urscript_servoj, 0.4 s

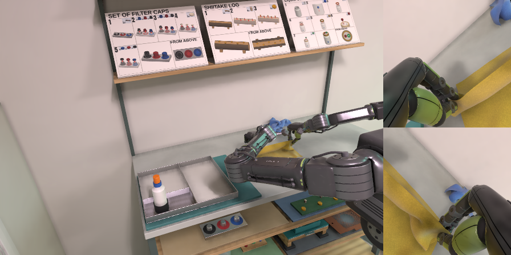R joints 87 29 -103 89 -148 53 -105, 638 -86 64, 29 -2 -96, 94 18 29, 0, tips 13 32 123, 23 45 124, 6 45 125, -10 43 56, -22 42 51. L joints 71 34 -79 89 28 -57 61, 650 126 64, 30 -1 -95, -95 11 -30, 0, tips 16 -37 124, 24 -48 125, 6 -42 122, -10 -43 56, -22 -42 51. Torso joints 406. Base. Camera -330 694 699, 88 -23 -41, -28 -95 -9
servoj([1.5250, 0.5040, -1.7996, 1.5602, -2.5767, 0.9232, -1.8242]) # right
rq_move(255) # right
set_thumb([0.013, 0.032, 0.123]) # right
set_index([0.023, 0.045, 0.124]) # right
set_middle([0.006, 0.045, 0.125]) # right
set_ring([-0.010, 0.043, 0.056]) # right
set_little([-0.022, 0.042, 0.051]) # right
servoj([1.2397, 0.5861, -1.3847, 1.5453, 0.4807, -0.9888, 1.0700]) # left
rq_move(255) # left
set_thumb([0.016, -0.037, 0.124]) # left
set_index([0.024, -0.048, 0.125]) # left
set_middle([0.006, -0.042, 0.122]) # left
set_ring([-0.010, -0.043, 0.056]) # left
set_little([-0.022, -0.042, 0.051]) # left
set_torso([0.406])
set_base([0.000, 0.000, 0.0000])

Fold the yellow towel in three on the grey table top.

servoj([1.5020, 0.5169, -1.8033, 1.6185, -2.6269, 0.9587, -1.7770]) # right
set_thumb([0.018, 0.061, 0.111]) # right
set_index([0.018, 0.031, 0.117]) # right
set_middle([0.004, 0.031, 0.116]) # right
set_little([-0.021, 0.042, 0.051]) # right
servoj([1.2195, 0.6234, -1.4072, 1.6113, 0.4427, -0.9970, 1.1198]) # left
set_thumb([0.019, -0.069, 0.107]) # left
set_index([0.018, -0.031, 0.117]) # left
set_middle([0.004, -0.031, 0.115]) # left
set_little([-0.021, -0.041, 0.052]) # left
